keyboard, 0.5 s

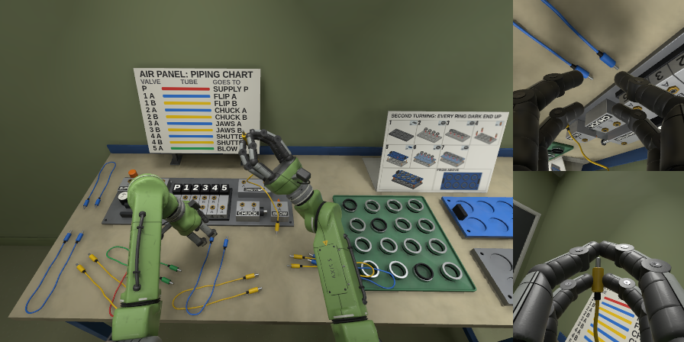R -13 350 439, -68 -60 43, 67 -28 69, 0, tips 19 -4 147, 18 7 148, -18 11 147, -18 -13 147. L -155 650 391, 30 93 21, -58 0 82, 29, tips 18 23 147, 18 -23 147, -18 -23 147, -18 23 146. Base. Head 0 46. Camera 747, 0 72 70, 100 0 0

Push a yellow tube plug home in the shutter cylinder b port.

R> d9 r9 w1 k2 q8 j14 L> x1
